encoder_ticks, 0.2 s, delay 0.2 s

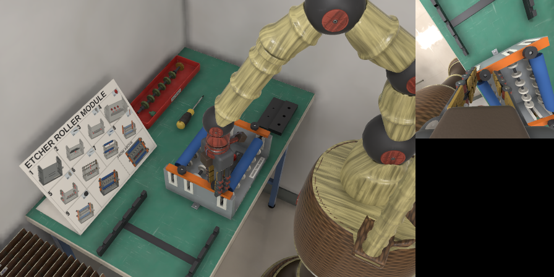R joints -20 5 42 109 0 25 -44, 432 144 137, 0 0 -100, 90 -44 0, 42. Torso joints 361. Base. Camera 95 818 1232, 31 -57 -76, -88 -48 0
1826,2101,2521,3286,2049,2328,1544,42,361,0,0,2048

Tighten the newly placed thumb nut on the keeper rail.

1826,2102,2521,3284,2049,2331,1001,42,361,0,0,2048
